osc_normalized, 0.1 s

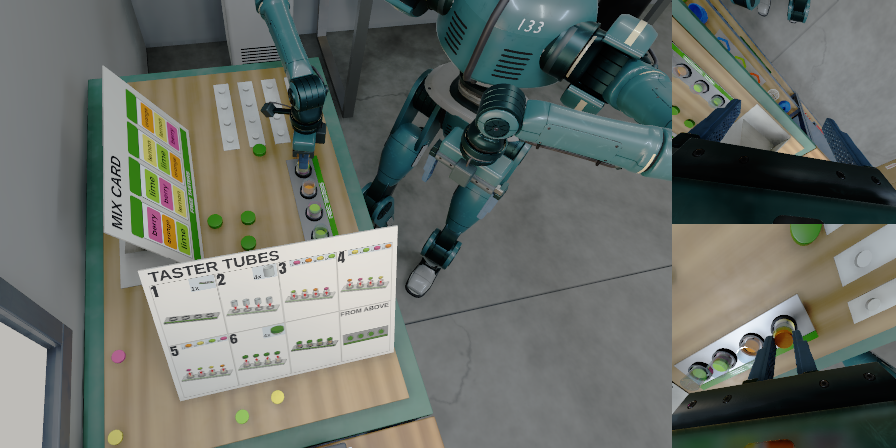R 405 -218 68, 0 0 -100, -81 -59 0, 24. L 396 129 265, 0 0 -100, 0 100 0, 110. Base. Camera 936 207 945, -44 -25 -86, -63 78 9

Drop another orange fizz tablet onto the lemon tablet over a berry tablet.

[-0.003, 0.001, -0.007, 0.000, 0.000, 0.000, 0.68, 0.000, 0.000, 0.000, 0.000, 0.000, 0.000, -1.00, 0.000, 0.000, 0.000]
